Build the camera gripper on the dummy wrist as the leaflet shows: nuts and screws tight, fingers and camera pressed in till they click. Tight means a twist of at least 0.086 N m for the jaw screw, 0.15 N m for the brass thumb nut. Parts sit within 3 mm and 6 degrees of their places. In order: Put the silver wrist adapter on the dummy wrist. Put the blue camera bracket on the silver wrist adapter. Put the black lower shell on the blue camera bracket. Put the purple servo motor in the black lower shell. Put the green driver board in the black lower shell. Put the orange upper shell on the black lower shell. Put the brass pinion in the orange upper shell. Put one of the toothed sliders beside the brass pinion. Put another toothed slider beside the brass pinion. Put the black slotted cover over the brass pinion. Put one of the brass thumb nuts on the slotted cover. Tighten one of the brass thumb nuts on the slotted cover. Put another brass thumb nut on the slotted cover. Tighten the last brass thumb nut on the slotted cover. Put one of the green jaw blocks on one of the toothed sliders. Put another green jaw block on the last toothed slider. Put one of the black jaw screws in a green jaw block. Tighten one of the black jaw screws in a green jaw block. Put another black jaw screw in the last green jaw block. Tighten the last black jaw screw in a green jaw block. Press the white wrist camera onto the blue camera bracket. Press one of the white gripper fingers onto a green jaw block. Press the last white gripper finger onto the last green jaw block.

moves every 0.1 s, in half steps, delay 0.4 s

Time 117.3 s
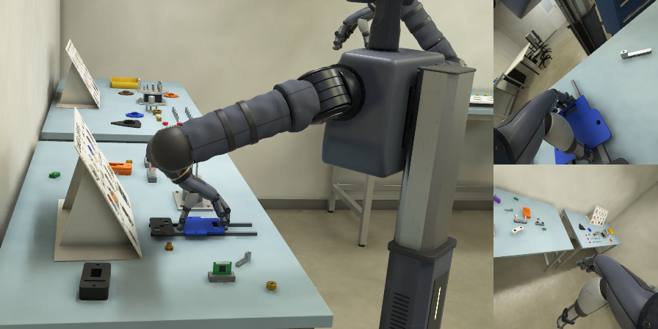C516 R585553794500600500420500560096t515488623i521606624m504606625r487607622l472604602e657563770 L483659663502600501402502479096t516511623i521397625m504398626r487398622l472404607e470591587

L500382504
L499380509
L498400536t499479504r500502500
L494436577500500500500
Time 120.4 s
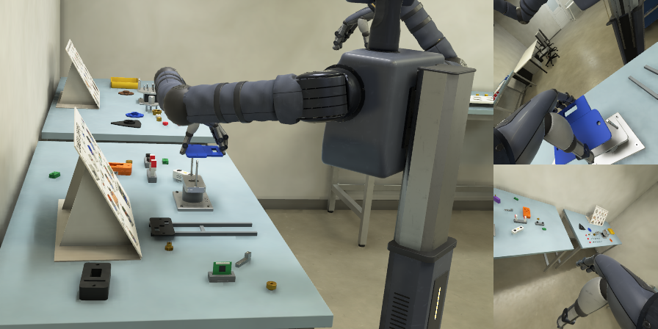C516 R585553794500600500420500560096t515488623i521606624m504606625r487607622l472604602e657563770 L478625721502600501402502479096t515512623i521398625m504398626r487398622l472404607e469579644

L501506497
L500508500
L500508500
L500508500
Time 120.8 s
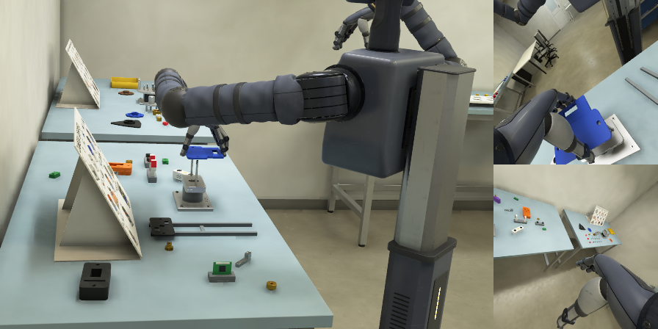C516 R585553794500600500420500560096t515488623i521606624m504606625r487607622l472604602e657563770 L478626718502600501402502480096t516512623i521398625m504398626r487398622l472404607e467580640

L499508498
Lt499480504r501502500
hold
hold
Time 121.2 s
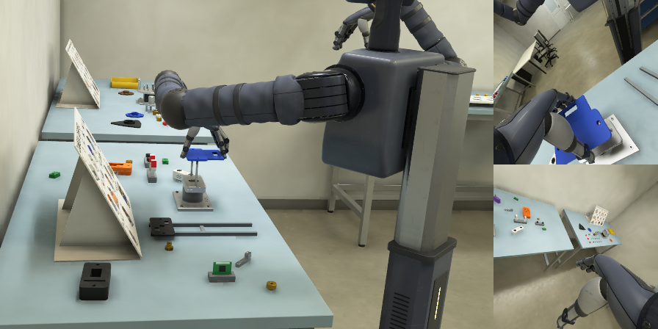C516 R585553795500600500420500560096t515488623i521606624m504606625r487607622l472604602e657563770 L478627718502600501402502480096t516512623i521398625m504398626r487398622l472404607e468581640

hold
hold
L500518500
L500538500
L502546499
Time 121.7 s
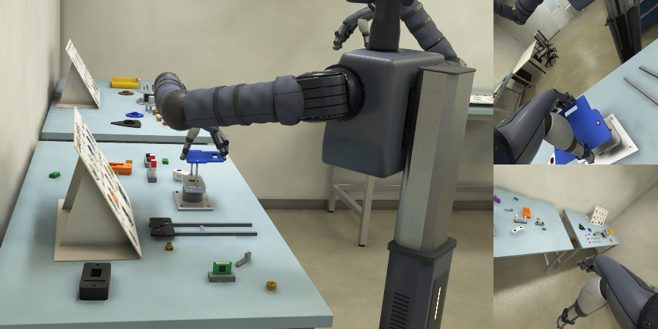C516 R585553795500600500420500560096t515488623i521606624m504606625r487607622l472604602e657563770 L478628718502600501402502480096t515512623i521398625m504398626r488398622l472404607e468582640

L500544500
L500546500e505512502
L500544500
L500536500
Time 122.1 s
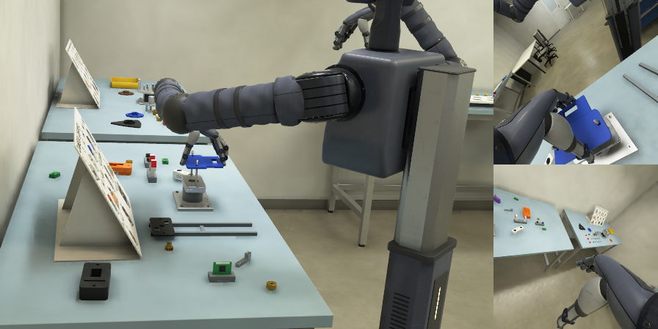C516 R585553794500600500420500560096t515488623i521606624m504606625r487607622l472604602e657563770 L478634718502600501402502480096t515512623i521398625m504398626r488398622l472404607e468584640

L502526499
L502512499
hold
hold
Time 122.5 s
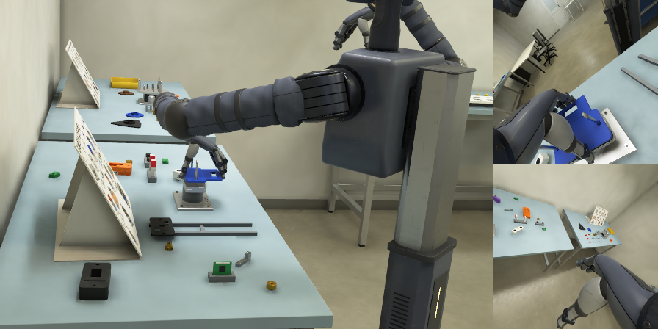C516 R585553794500600500420500560096t515488623i521606624m504606625r487607622l472604602e657563770 L478643718502600500402502480096t515512623i521398625m504398626r488398622l472404607e470587641

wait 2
Lt500490502i499506501m500503500r500502500l500499500
Lt499500500i500501500m500501500r500501500l500499500
Lt500501499i500498500m500498500r500498500
Lt500503498i500497499m500497500l500498499
Lt500503498i500497499m500495499r500495500l500496498
Li500498499
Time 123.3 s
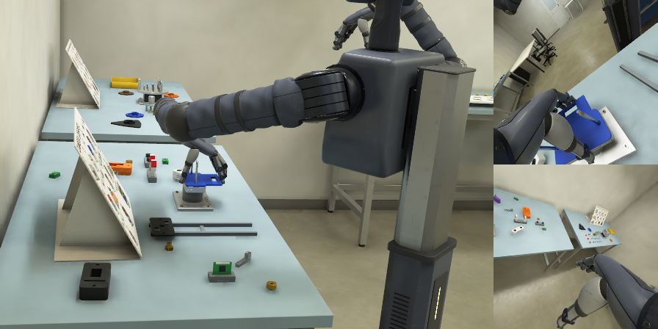C516 R585553794500600500420500560096t515488623i521606624m504606625r487607622l472604602e657563770 L479646718502600501402502480096t515512623i521398625m504398626r488398622l472404607e470589641

Lt500501500i500495498m500496499r500495498l500493496
Lt501499501i500497499m500497499l499490494
Lt500499501r500498499
hold
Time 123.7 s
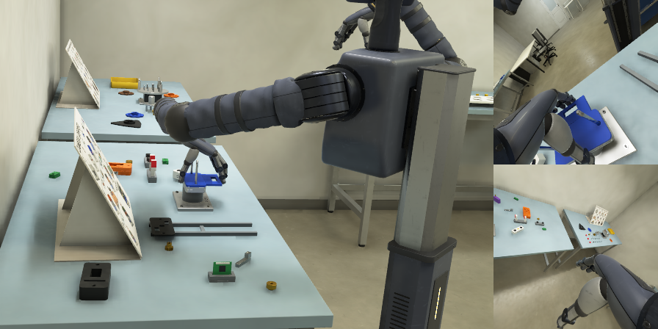C516 R585553794500600500420500560096t515488623i521606624m504606625r487607622l472604602e657563770 L479646718502600501402502480096t515515621i521395624m504395625r488395622l472403606e470589641

Ll499495496
Ll499496498
hold
L500486500
